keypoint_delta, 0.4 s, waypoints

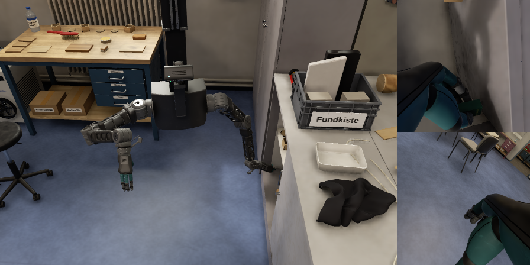R -353 1178 1099, 0 100 0, 13 0 -99, 96, tips 15 -12 123, 21 106 124, 4 106 125, -13 107 122. L 529 1840 1826, 45 55 71, -84 0 54, 13, tips 15 -34 123, 24 -61 125, 7 -62 125, -10 -42 56. Base. Camera 1887, -1 63 78, 100 2 0

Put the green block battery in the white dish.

L458406425459561451441558475t502486496i498509497m499508497r500499500 B500500500
